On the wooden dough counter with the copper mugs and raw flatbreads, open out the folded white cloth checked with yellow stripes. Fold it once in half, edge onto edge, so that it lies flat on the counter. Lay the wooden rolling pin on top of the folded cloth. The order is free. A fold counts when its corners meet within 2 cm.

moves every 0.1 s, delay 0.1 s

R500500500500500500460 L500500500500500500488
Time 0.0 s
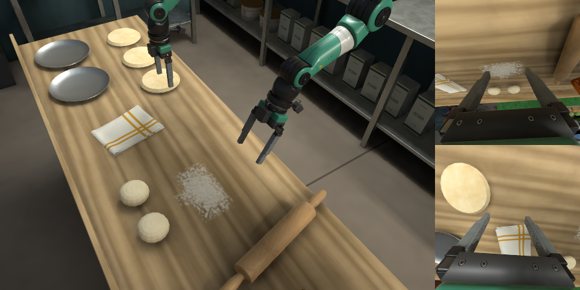C546 R453678499500600500552500415080e492574518 L521677412459588475552500415080e592595456

R499501496500494502460 L499496500496505499500
R498502490500484505460 L497491500491514497500
R497502482500472508465 L496484499484524495500
R497501477501464511500 L495479499479531493500
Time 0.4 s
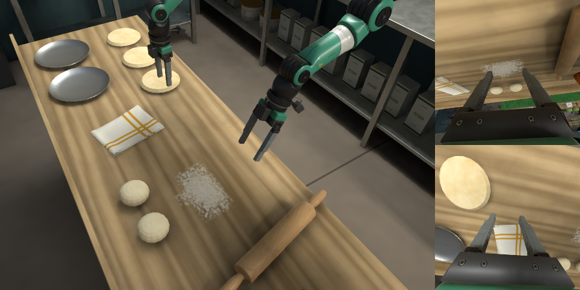C546 R453679497497600500561502421046e493575518 L520676412458587473544493410068e593595456

R498499472502457514500 L495474499474537491500
R500496469503452517500 L494469500470541489500
R503490466504447519500 L495464500467544487500
R506485465506443521500 L494460500464546486500
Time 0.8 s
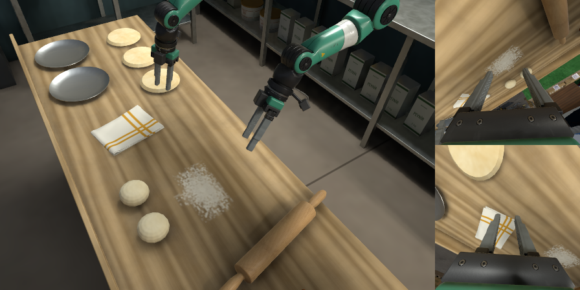C546 R452678487481598497591517462032e503582517 L518666411454582466499461408068e597595458

R511478464508441523500 L495455500461547485500
R516472464510440525500 L496452501458547483500
R521464466512440528500 L497448502456545482500
R525457468514440530500 L498446502455544481500
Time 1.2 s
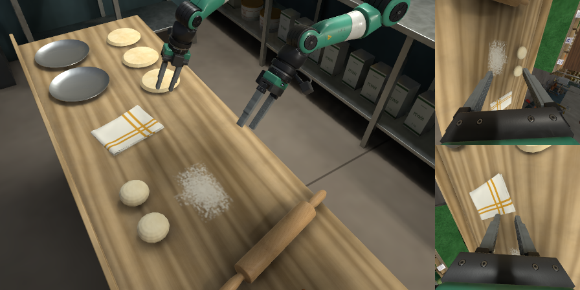C546 R456670475461591485585542532032e519590522 L517650412447573457446432450068e604594461

R529450472515442532500 L499444502454541481500
R532444476515445534500 L501443502454539480500
R534439482515449535500 L502444503455534481500
R535435487515452535500 L504445503457531481500
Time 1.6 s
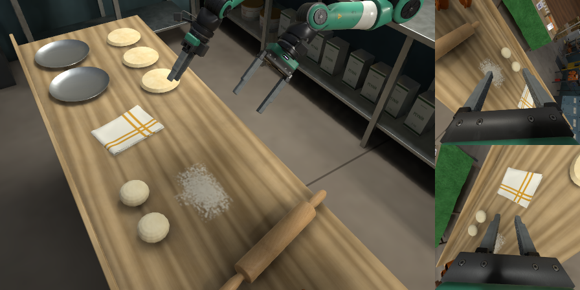C546 R466652465444576467524553581032e534595533 L517631413439560448423440522068e612592461

R535433492515457535500 L505448502460526483500
R534433496514461535500 L506451502463523484500
R532436500513466534500 L506457502468518486500
R529439503511471532500 L506464502472515488500
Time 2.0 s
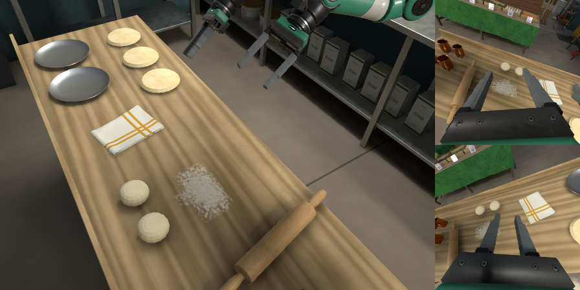C546 R478629463437559449461533586032e543595547 L518613414432547443429478566068e619590461

R525444505509476528500 L504474501480510492500
R522451506508480524500 L502486500
R515465504505486517500
R508481502503493510500 L500499499499500500500
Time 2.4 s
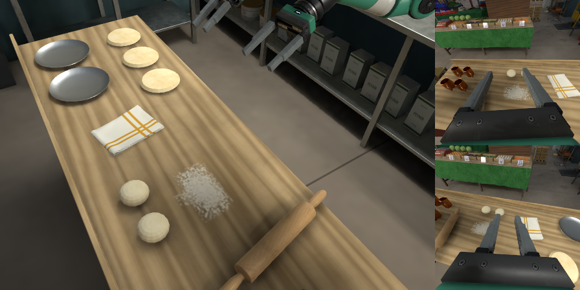C546 R487610465437545437431505572032e546593559 L520605414430541442436500577068e622589460

hold
hold
hold
hold
hold
